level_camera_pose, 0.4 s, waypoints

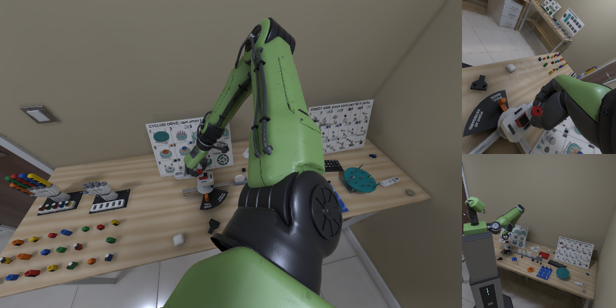R -139 563 376, 2 99 13, -83 9 -56, 20, tips 15 28 124, 24 63 126, 6 63 126, -10 40 65. Base. Head -58 50. Camera 757, 0 77 64, 100 0 0
R465641344502599513417509444020t500500500i500500500m500500500r500500500 B500500500 E500500

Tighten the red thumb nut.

R465641344502599512416508446003t501516496i498494498m500494497r500500497
